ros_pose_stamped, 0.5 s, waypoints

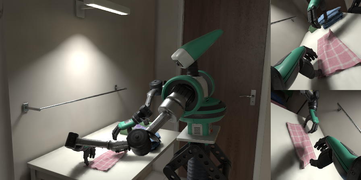R 391 145 910, 25 -1 -97, 74 64 19, 44, tips 15 17 125, 21 77 125, 4 76 125, -13 77 122, -28 79 109. L 488 316 843, 4 -26 -96, -15 95 -27, 44, tips 14 -17 124, 21 -76 125, 4 -76 125, -12 -77 122, -28 -78 109. Base. Camera -242 1321 1414, 42 -90 -15, -91 -42 1
right_pose: {position: {x: 0.3909, y: 0.1452, z: 0.9100}, orientation: {x: 0.420, y: 0.899, z: 0.051, w: 0.118}}
right_gripper: {position: 0.0442}
right_thumb: {thumb_x: 0.0150, thumb_y: 0.0172, thumb_z: 0.1245}
right_index: {index_x: 0.0210, index_y: 0.0766, index_z: 0.1252}
right_middle: {middle_x: 0.0039, middle_y: 0.0764, middle_z: 0.1253}
right_ring: {ring_x: -0.0126, ring_y: 0.0767, ring_z: 0.1215}
right_little: {little_x: -0.0276, little_y: 0.0788, little_z: 0.1089}
left_pose: {position: {x: 0.4876, y: 0.3163, z: 0.8433}, orientation: {x: -0.080, y: 0.988, z: -0.134, w: 0.012}}
left_gripper: {position: 0.0442}
left_thumb: {thumb_x: 0.0144, thumb_y: -0.0170, thumb_z: 0.1244}
left_index: {index_x: 0.0207, index_y: -0.0761, index_z: 0.1250}
left_middle: {middle_x: 0.0036, middle_y: -0.0762, middle_z: 0.1252}
left_ring: {ring_x: -0.0124, ring_y: -0.0767, ring_z: 0.1218}
left_little: {little_x: -0.0279, little_y: -0.0785, little_z: 0.1091}
base: {forward: 0.0000, left: 0.0000, turn_left: 0.000}

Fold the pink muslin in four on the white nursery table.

right_pose: {position: {x: 0.4039, y: 0.1479, z: 0.9098}, orientation: {x: 0.360, y: 0.927, z: 0.037, w: 0.102}}
right_gripper: {position: 0.0440}
right_thumb: {thumb_x: 0.0153, thumb_y: 0.0175, thumb_z: 0.1245}
right_index: {index_x: 0.0210, index_y: 0.0763, index_z: 0.1253}
right_middle: {middle_x: 0.0038, middle_y: 0.0766, middle_z: 0.1253}
right_ring: {ring_x: -0.0124, ring_y: 0.0763, ring_z: 0.1214}
right_little: {little_x: -0.0276, little_y: 0.0790, little_z: 0.1089}
left_pose: {position: {x: 0.4843, y: 0.3174, z: 0.8651}, orientation: {x: -0.081, y: 0.988, z: -0.131, w: 0.012}}
left_gripper: {position: 0.0452}
left_thumb: {thumb_x: 0.0149, thumb_y: -0.0175, thumb_z: 0.1238}
left_index: {index_x: 0.0205, index_y: -0.0755, index_z: 0.1259}
left_middle: {middle_x: 0.0037, middle_y: -0.0762, middle_z: 0.1252}
left_ring: {ring_x: -0.0121, ring_y: -0.0764, ring_z: 0.1217}
left_little: {little_x: -0.0278, little_y: -0.0779, little_z: 0.1095}
base: {forward: -0.0001, left: 0.0000, turn_left: 0.000}
